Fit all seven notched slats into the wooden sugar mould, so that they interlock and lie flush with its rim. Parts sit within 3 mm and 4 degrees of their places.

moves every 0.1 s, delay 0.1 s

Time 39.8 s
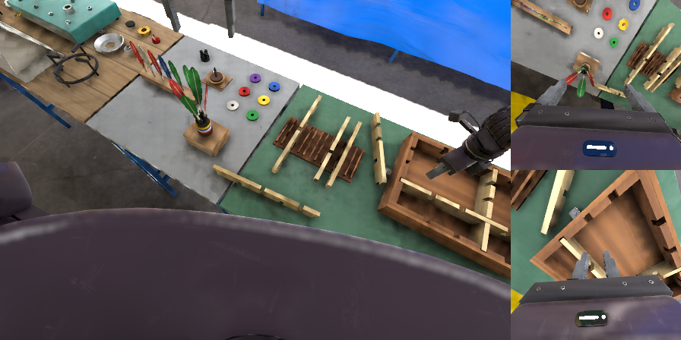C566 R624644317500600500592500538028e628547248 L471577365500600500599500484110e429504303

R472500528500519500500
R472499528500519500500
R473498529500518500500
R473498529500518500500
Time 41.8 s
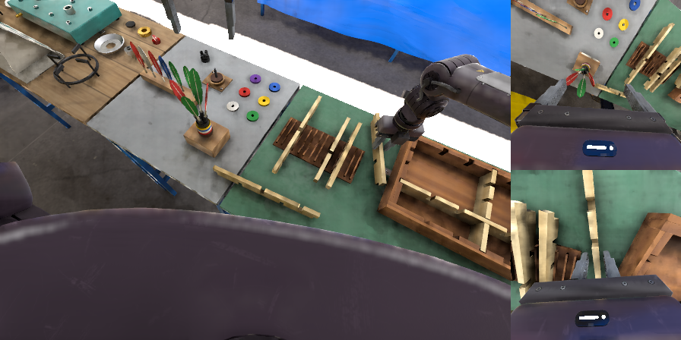C566 R602661343500600500599500485028e612558277 L471578365500600500599500484110e428505303

R499509498
R499504499
hold
hold
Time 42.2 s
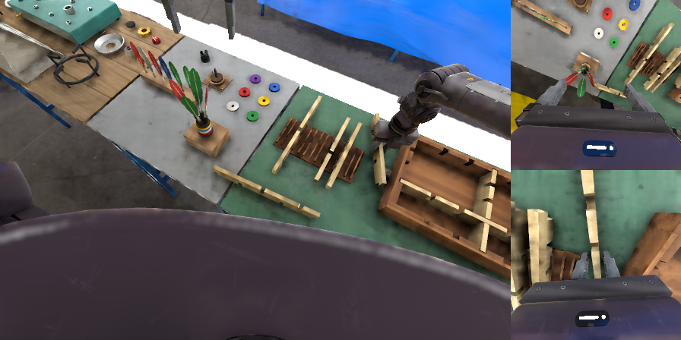C566 R602664343500600500599500485028e611560277 L471578365500600500599500484110e428505303

R499498499500500500472
hold
hold
hold
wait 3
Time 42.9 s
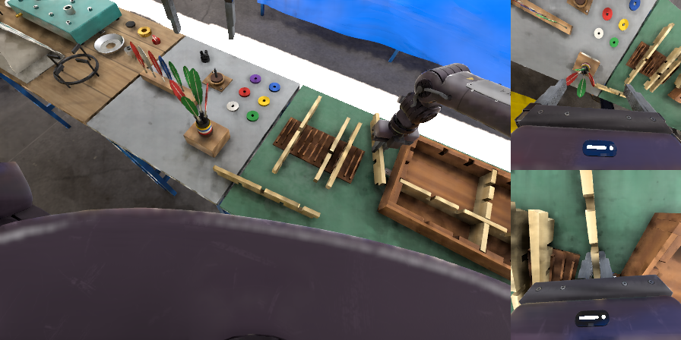C566 R602664343500600500599500485011e611559277 L471578365500600500599500484110e428505303

hold
hold
hold
R500499498
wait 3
R499494499
R499487499
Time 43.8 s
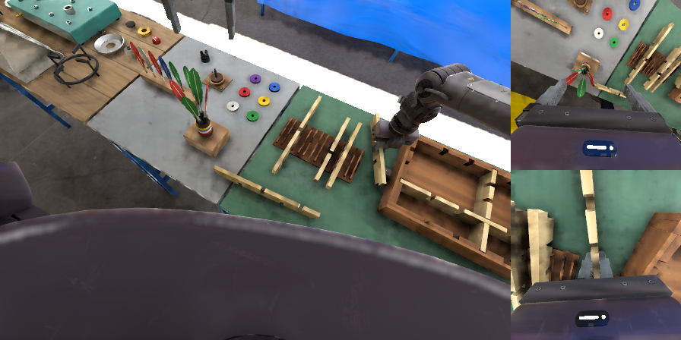C566 R602663342500600500599500485011e611559277 L471578365500600500599500484110e428505303

R500477498
R500468496
R499462497
R500461496e504481496
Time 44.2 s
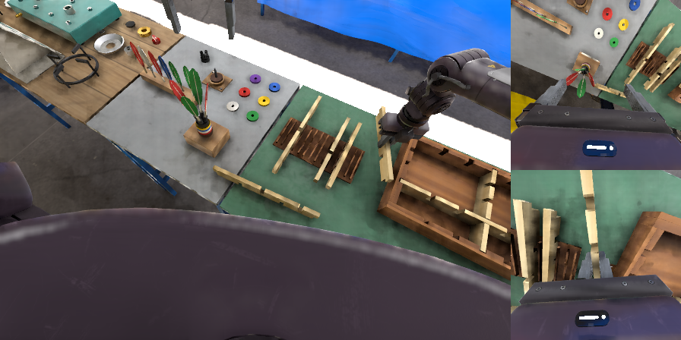C566 R603650342500600500599500485011e615554274 L471578365500600500599500484110e428505303

R511469485500504500500e511482487
R523479473500509500500e516486477 Le504503502
R529489465500510500500e518491470
R530495463500510500500
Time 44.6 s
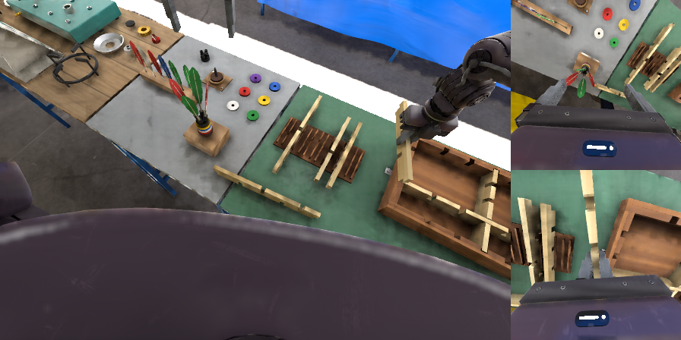C566 R612640332500600500597500475011e622547262 L471578365500600500599500484110e428505303

R530498463499511500500
R530498464499511500500
R529498466500511500500
R528500467500510500500
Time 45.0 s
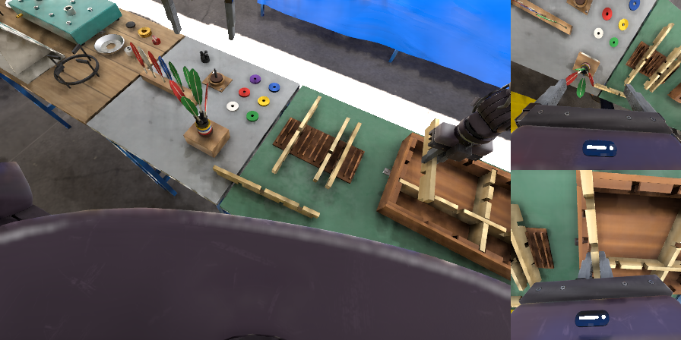C566 R625640317499600500591500459011e628548246 L471578365500600500599500484110e428505304

R523507472500508500500
R517514479500507499500
R509515489500505499500
R502512496
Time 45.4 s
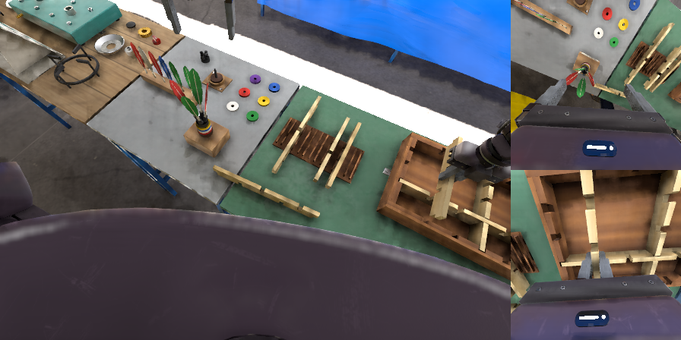C566 R634646308500600500586500449011e630549239 L471578366500600500599500484110e428505304

R499506499
hold
R499499499
hold
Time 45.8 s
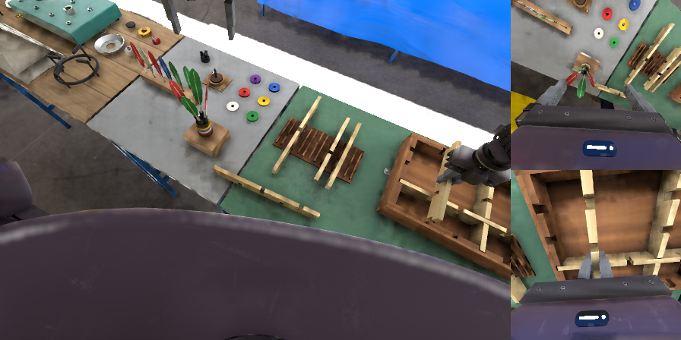C566 R634648308500600500586500449011e630550239 L471578365500600500599500484110e428505304

hold
R499500500
R499502501
R499503501500499500500
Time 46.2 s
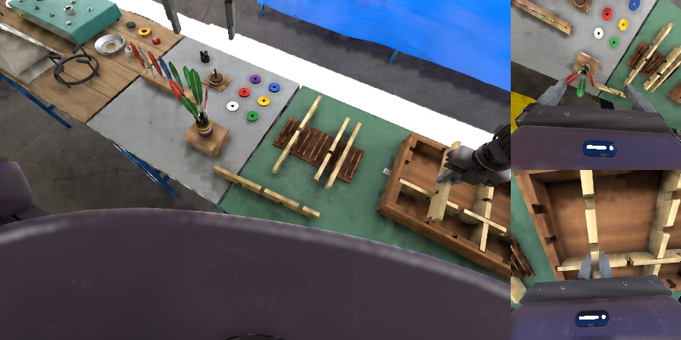C566 R634649308500600500586500449011e630550240 L471578365500600500599500484110e428505304

R499503501
R499503500
R499503499
R499503499
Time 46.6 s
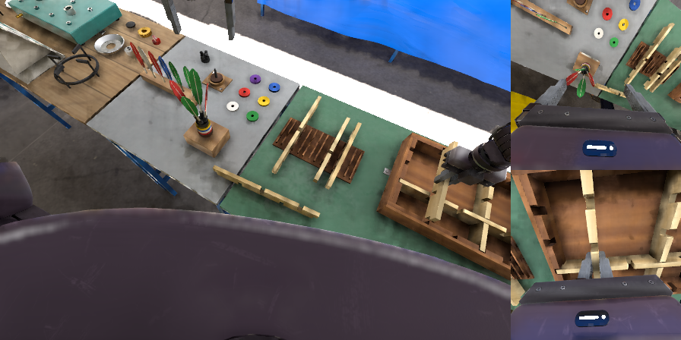C566 R634651309500600500586500450011e630551241 L471578365500600500599500484110e428505304

R498503499
R498503499
R498503500
R499503500
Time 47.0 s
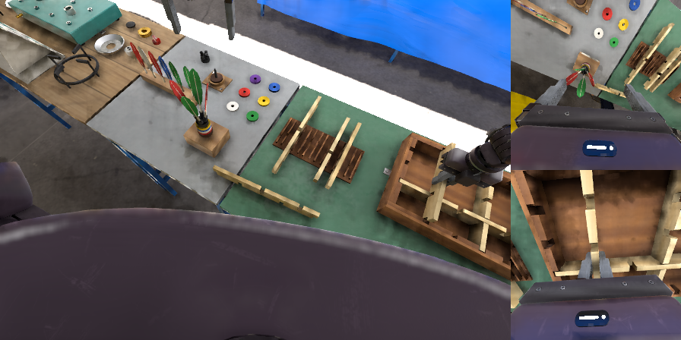C566 R634653309500600500586500450011e629551242 L471578365500600500599500484110e428505304

R499503500
hold
R499499499
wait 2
R499500499
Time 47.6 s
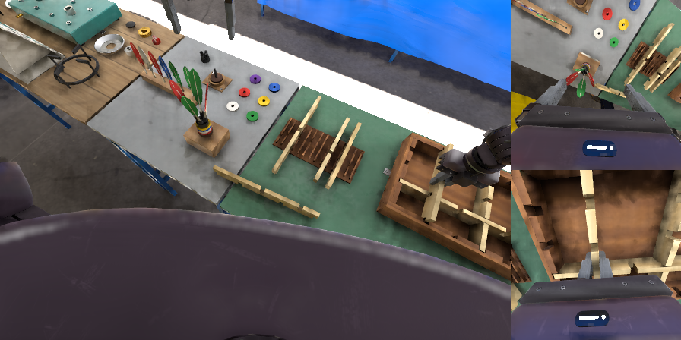C566 R634654309500600500586500450011e629552242 L471578365500600500599500484110e428505304

R499501498500501500500
R499502497
R499502497
R500502498
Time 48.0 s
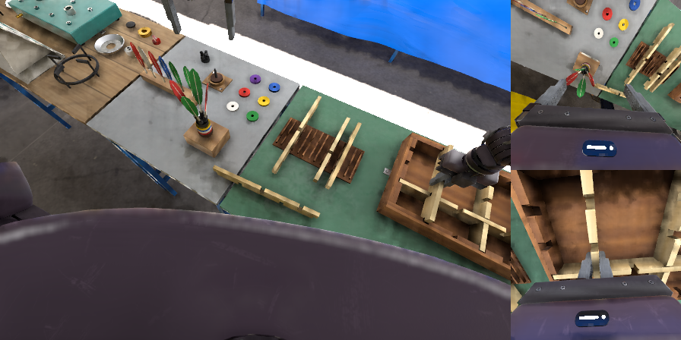C566 R634655308500600500586500449011e629552242 L471578365500600500599500484110e428505304

R500502499
R499503499
R499503498
R499504498
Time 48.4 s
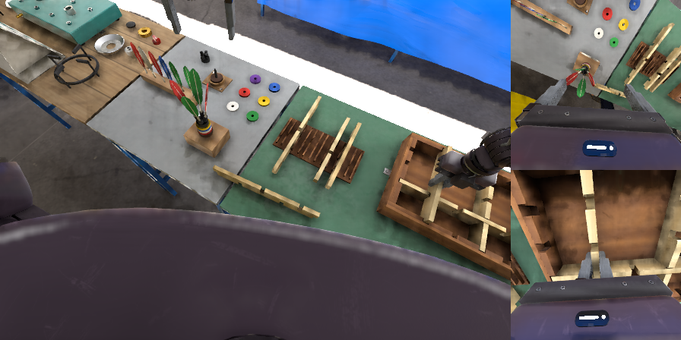C566 R634657308500600500586500449011e629552243 L471578365500600500599500484110e428505304

R500503499
R500503499
R499503499
R499502499
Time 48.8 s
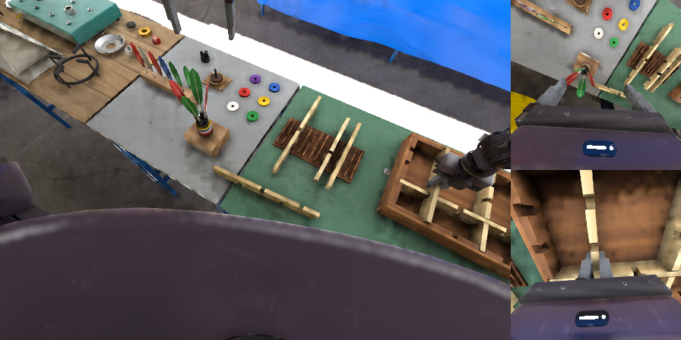C566 R634659308499600500586501449011e629553243 L471578365500600500599500484110e428505304

R499502499
R499502498
R499502498
R499502498
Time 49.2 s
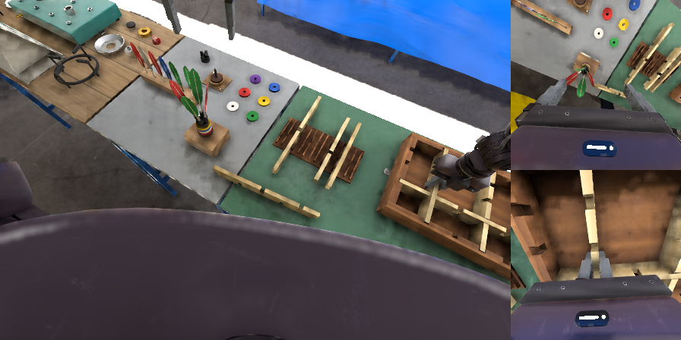C566 R634660308500600500586500449011e629553244 L471578365500600500599500484110e428505304

R500503499
R500502499
hold
hold
